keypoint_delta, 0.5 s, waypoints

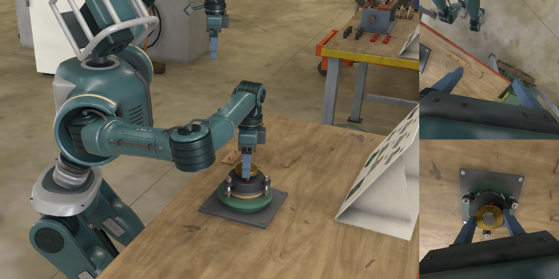R 111 709 1291, 0 100 0, 10 0 100, 59. L 24 528 1747, 0 100 0, 4 0 100, 110. Base. Camera 822, 1 44 90, 100 -2 0

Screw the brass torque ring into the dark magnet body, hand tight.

R501501499480500516519500485 L500500500
